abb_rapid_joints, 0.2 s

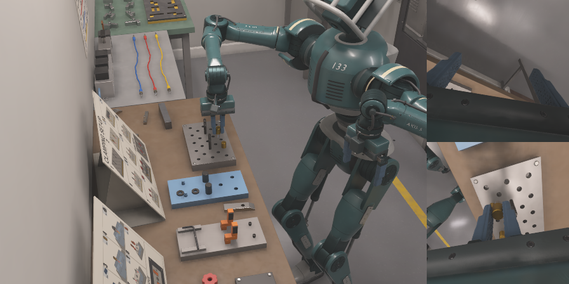R joints 102 39 -101 105 -82 83 -4, 444 -145 134, 0 1 -100, 93 -36 0, 17. L joints 110 92 -83 134 109 -109 46, 269 351 226, 0 0 -100, 0 100 0, 110. Torso joints 430. Base. Camera 1127 1121 1108, -38 -72 -58, -87 48 -3
T_ROB_R: MoveAbsJ [101.6,38.7,-101.4,105.1,-82.4,83.4,-3.6], vmax, fine, tool0;
T_ROB_R: g_MoveTo 16.5;
T_ROB_L: MoveAbsJ [109.7,91.9,-83.3,134.3,108.7,-109.0,45.6], vmax, fine, tool0;
T_ROB_L: g_MoveTo 110.0;
Set_torso [429.6];
Set_base [0.0,0.0,0.0];

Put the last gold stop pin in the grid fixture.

T_ROB_R: MoveAbsJ [99.2,40.4,-103.5,106.1,-85.2,80.8,-4.2], vmax, fine, tool0;
T_ROB_R: g_MoveTo 7.5;
T_ROB_L: MoveAbsJ [109.6,91.9,-83.3,134.4,108.7,-108.9,45.6], vmax, fine, tool0;
